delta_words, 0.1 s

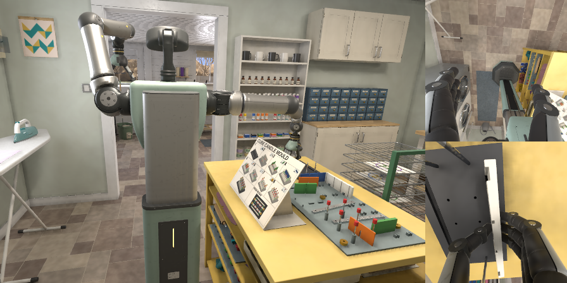R 507 532 1487, -1 100 -1, -98 -1 -22, 7, tips 0 -14 145, 23 11 146, 0 11 147, -23 11 146. L -521 67 1478, 0 100 0, 97 0 23, 126, tips 0 76 145, 23 -74 147, 0 -74 147, -23 -74 147. Base. Camera 1432, 1 26 96, 100 -3 0

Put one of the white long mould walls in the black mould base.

R right 2 down 3 tipnear 1 tipleft 4 close 7t500511496i500495498m500494498r500495498 L right 0 tipaway 0 B500500500
